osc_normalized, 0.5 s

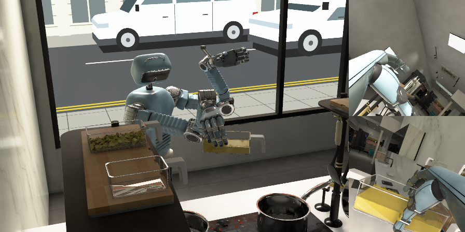R 630 -455 476, 43 -19 -88, 32 -88 34, 81, tips 16 41 128, 24 139 128, 6 138 127, -12 138 122, -28 150 106. L 431 120 675, 27 -96 7, -91 -28 -29, 108, tips 16 -23 126, 25 -155 127, 7 -155 127, -11 -156 122, -28 -156 103. Camera 1171 -1759 1050, -47 82 -32, 87 49 -3

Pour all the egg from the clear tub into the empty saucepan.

[-0.001, 0.001, -0.298, 0.000, 0.000, 0.000, -0.23, 0.000, 0.000, 0.000, 0.000, 0.000, 0.000, 0.000, 0.000, 0.000, 0.000, 0.000, 0.000, 0.000, 0.000, 0.000, 0.002, 0.001, -0.293, 0.000, 0.000, 0.000, -1.00, 0.000, 0.000, 0.000, 0.000, 0.000, 0.000, 0.000, 0.000, 0.000, 0.000, 0.000, 0.000, 0.000, 0.000, 0.000]
